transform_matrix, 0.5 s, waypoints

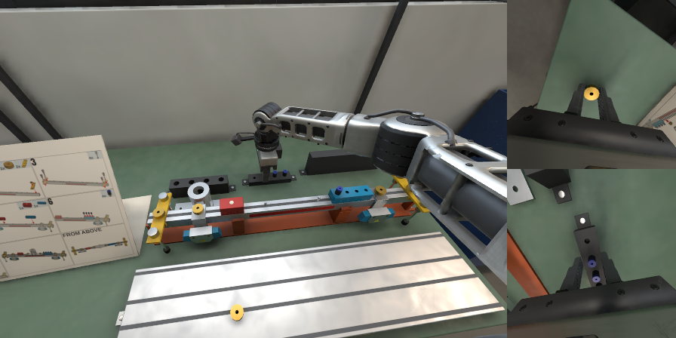R 547 -99 36, 1 0 -100, 100 -1 1, 34. L 188 564 13, 0 0 -100, 97 25 0, 25. Base. Head -7 46. Camera 120 -10 506, 69 -8 -72, -12 -99 0
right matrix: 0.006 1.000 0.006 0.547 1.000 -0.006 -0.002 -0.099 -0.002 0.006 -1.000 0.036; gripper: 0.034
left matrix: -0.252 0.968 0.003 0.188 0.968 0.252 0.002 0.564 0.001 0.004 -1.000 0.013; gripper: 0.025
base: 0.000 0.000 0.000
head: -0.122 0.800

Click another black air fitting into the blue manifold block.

right matrix: 0.006 1.000 0.003 0.547 1.000 -0.006 -0.001 -0.098 -0.001 0.003 -1.000 0.036; gripper: 0.000
left gripper: 0.000
head: -0.114 0.800
